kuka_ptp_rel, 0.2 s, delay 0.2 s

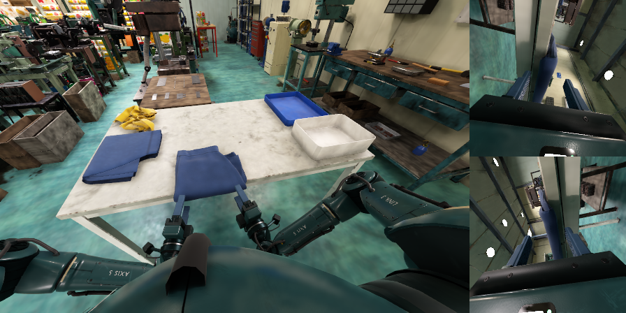R joints 52 33 -123 107 -57 -89 32, 421 -96 11, 98 22 1, 2 0 -100, 66. L joints 51 33 -123 107 -57 -90 32, 420 98 11, 98 -20 1, -1 0 100, 65. Torso joints 381. Base. Head -12 44. Camera 110 -17 513, 70 -15 -69, -21 -98 0

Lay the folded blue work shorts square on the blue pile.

R: PTP_REL {A1 0.51, A2 -0.26, A3 0.85, A4 -1.68, A5 0.69, A6 1.75, A7 0.87}
R: GRIP(63.0)
L: PTP_REL {A1 0.38, A2 -0.26, A3 0.85, A4 -1.67, A5 0.37, A6 1.30, A7 0.87}
L: GRIP(60.5)
